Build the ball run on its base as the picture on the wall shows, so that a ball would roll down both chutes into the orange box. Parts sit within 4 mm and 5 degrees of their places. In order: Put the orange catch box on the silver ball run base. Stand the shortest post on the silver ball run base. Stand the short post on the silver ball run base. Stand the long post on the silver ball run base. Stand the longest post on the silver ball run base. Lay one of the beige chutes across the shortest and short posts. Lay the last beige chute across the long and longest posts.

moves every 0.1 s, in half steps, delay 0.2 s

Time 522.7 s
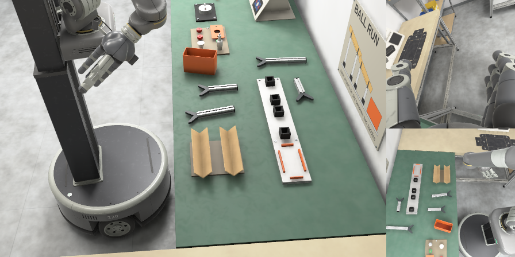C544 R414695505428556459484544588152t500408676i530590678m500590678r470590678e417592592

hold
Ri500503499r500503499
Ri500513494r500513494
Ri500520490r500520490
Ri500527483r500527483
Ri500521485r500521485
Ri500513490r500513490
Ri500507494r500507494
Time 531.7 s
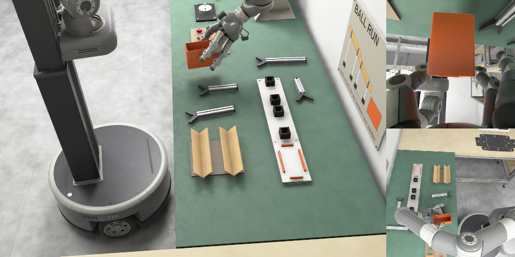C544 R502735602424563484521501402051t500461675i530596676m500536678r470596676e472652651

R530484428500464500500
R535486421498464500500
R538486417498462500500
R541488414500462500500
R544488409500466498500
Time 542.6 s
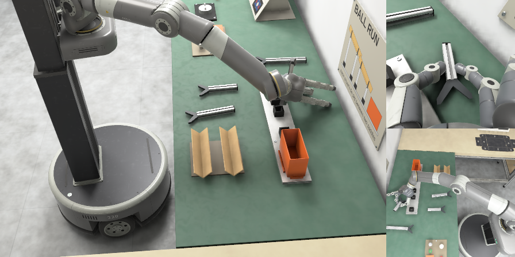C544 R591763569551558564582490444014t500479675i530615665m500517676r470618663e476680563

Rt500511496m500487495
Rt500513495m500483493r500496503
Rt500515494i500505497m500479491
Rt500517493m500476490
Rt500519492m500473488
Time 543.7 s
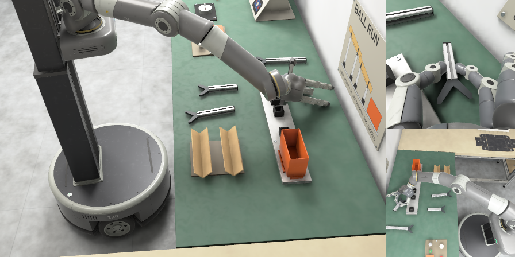C544 R591763568551558563582489444014t500481675i530608670m500518677r470610669e475679563

R500440498487498505500
R497438495475494507500
R493442487467492507500
R487450478465492507500
R483456469465490507500
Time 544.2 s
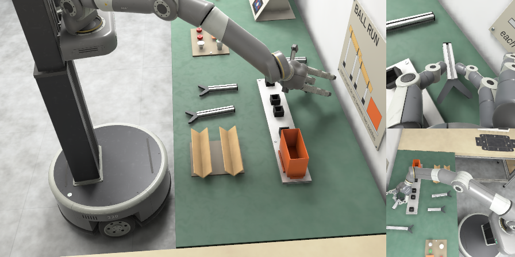C544 R590751567548568556584485447014t500481675i530608670m500518677r470606672e475666566

R480462463463490508500
R478466455463492510500
R475468450463492510500
R474472442463492508500
R471474439463492508500
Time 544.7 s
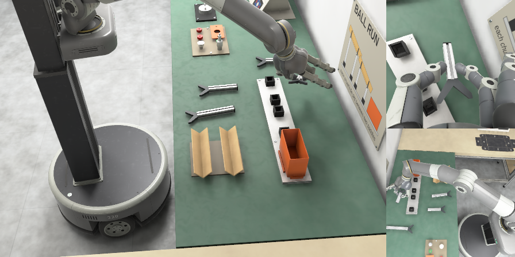C544 R585740557539586533589475461014t500481675i530608670m500518677r470606672e474650575

R470478437463490510500
R472484432463490510500
R472488432463492508500
R472490432463492508500
R474494436463492508500
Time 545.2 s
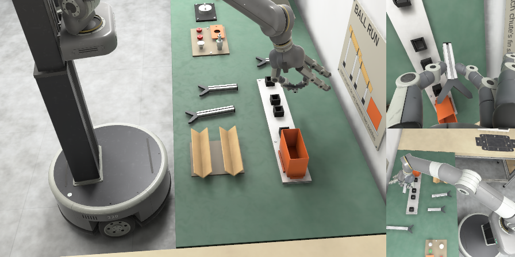C544 R577735539531595505593471478014t500481675i530608670m500518677r470606672e473641581

R477498439463492508500
R478502443463492508500
R481504449463492508500
R485510456461492508500
R486514464461492510500
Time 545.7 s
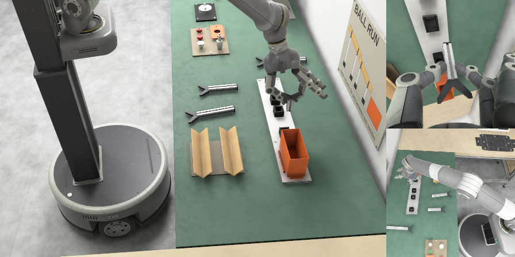C544 R570734521525593474596473495014t500481675i530608670m500518677r470606672e473638588

R488516474463492510500
R492516483465494507500
R496514493472494504500
R500512498480496504500
Rt500519492m500473488
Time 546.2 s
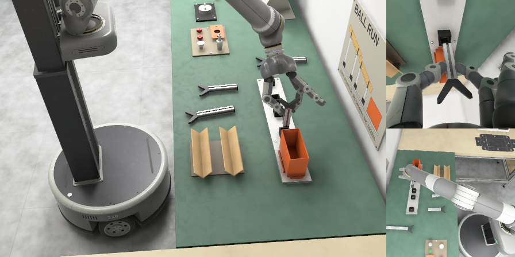C544 R567737512522582447598481510014t500481675i530608670m500518677r470606672e477641601

R500504502496500501500t500513495i500499501m500481493r500501500
Rt500509497m500488496
hold
Rr500499501
R500510500498498500500r500497502
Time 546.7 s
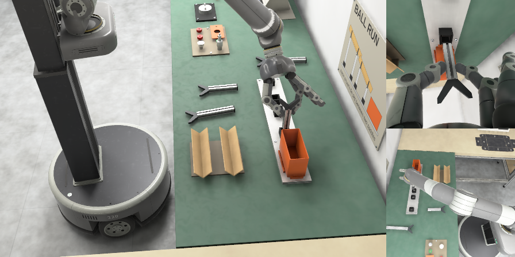C544 R566738512521579442598482512015t500480675i530607671m500518677r470606671e479644606

R498520502r500498501
R498528502r500501499e508516507
R500528502i500501499r500501499e508518507
R500526500r500498501e507516503
R500520500i500499500
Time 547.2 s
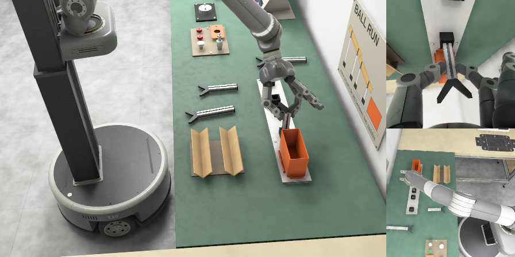C544 R566743512522578442598483513015t500480676i530607671m500518677r470605672e480646607

R500518500i500497502r500497502
R500514500i500495503r500497501
R500508500
Ri500498501m500488496
Ri500499500r500497501
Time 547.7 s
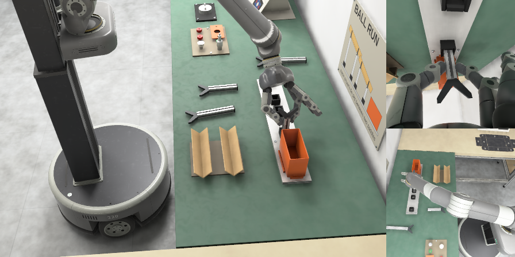C544 R567748512522578441598483513015t500480676i530603673m500518677r470600674e481650607

Ri500499500r500495502
Rt500508497m500489497r500497501
R500500500t500503499m500496499r500501500
Rt500499500i500501500m500501500r500504499
Rt500498500m500502500r500503499
Rt500496500m500503500
Rt500495500m500504500
R500498500t500488500i500511493m500511500r500512493
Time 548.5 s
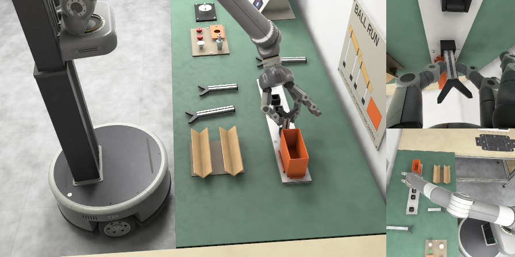C544 R566748512522578442598483513019t500479676i530602673m500521678r470600674e481650607

Rt500489500i500513491r500516490
Ri500512491r500519487
Ri500512491
Ri500510492r500508493
R498498502i500507494r500504496
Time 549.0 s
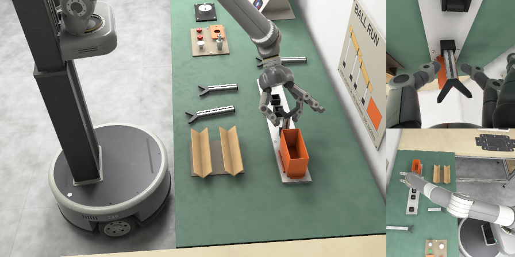C544 R566748512522578442598483513041t500467676i530613666m500531678r470615665e481650607

R499492515r500504496
R499486527i500505496r500503497
R497482535i500503497r500503497
R498482537i500504497r500503497
R499484533500500500500r500503497
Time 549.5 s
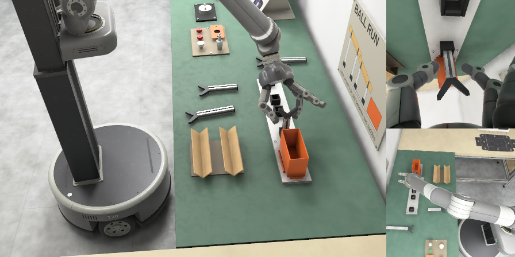C544 R566746515522578442598483513043t500465676i530621660m500532678r470620661e481648609

R499486527r500506494
hold
R499498504
hold
R500500500
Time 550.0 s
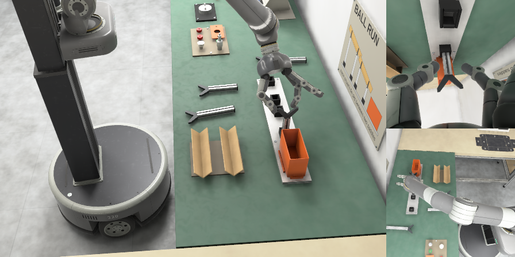C544 R566742523522578442598482513043t500465676i530624658m500532678r470618662e479644615

hold
R500490500e500492500
R500472500e500474500
R500458500e500460500
R500454498e500456500
